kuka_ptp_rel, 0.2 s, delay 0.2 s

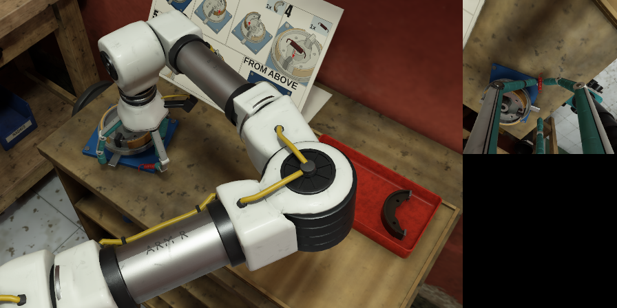R joints 109 46 -102 111 -86 81 63, 489 -114 47, 6 4 -100, -100 -2 -6, 73, tips 0 -15 200, 13 8 200, -85 49 196. Torso joints 255. Base. Camera 43 -523 858, 52 28 -81, 47 -88 0

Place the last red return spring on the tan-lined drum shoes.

GRIP(84.0)
SET_middle({middle_x -6.6, middle_y 3.4, middle_z -2.7})
